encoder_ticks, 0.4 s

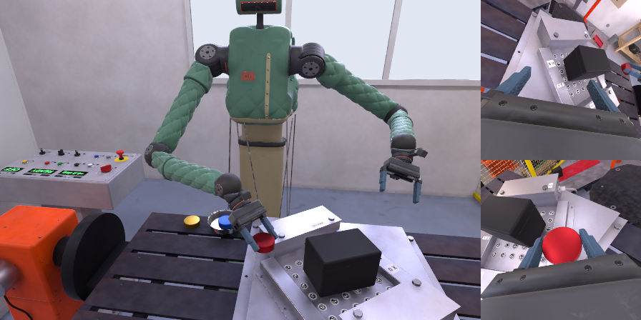R joints 42 22 -58 92 -139 43 6, 867 104 202, 53 62 -57, 76 -65 0, 69. L joints -27 56 18 122 -126 39 27, 627 545 261, 79 -20 -57, -1 -95 32, 110. Torso joints 894. Camera 1592 156 793, -90 -15 -41, -16 99 -2
2530,2295,1392,3090,471,2540,2112,69,1738,2683,2249,3431,609,2496,2357,110,894

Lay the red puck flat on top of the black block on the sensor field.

2559,2209,1380,3077,436,2596,2140,59,1739,2683,2249,3432,608,2497,2357,110,894
